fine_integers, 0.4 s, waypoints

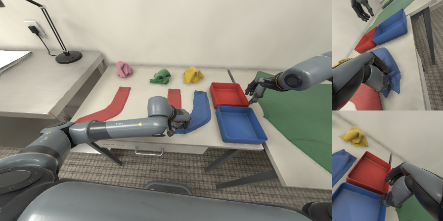R 539 -349 937, 1 0 -100, 98 -17 1, 42, tips 17 18 123, 26 76 125, 6 76 125, -15 76 121. L 413 -36 818, 1 -1 -100, -55 84 -1, 0, tips 18 -44 120, 25 -60 124, 6 -59 124, -13 -55 121. Base. Head 6 52. Camera 124 8 1314, 61 6 -79, 10 -99 0
53938,-34860,93748,24038,20189,106,4161,1692,1781,12338,2616,7573,12477,560,7612,12457,-1521,7636,12113,41285,-3627,81822,-8999,30042,-108,0,1778,-4375,11999,2468,-6000,12433,560,-5922,12396,-1327,-5490,12112,0,0,0,1040,9077

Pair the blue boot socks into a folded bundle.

53970,-34970,93723,24044,20193,99,4152,1707,1675,12334,2629,7607,12502,560,7614,12461,-1535,7682,12110,41834,-4073,83322,-9020,30069,10,0,2173,-6870,10683,2269,-3904,11532,560,-4950,11967,-1334,-5467,12108,-19,0,1,1022,9072
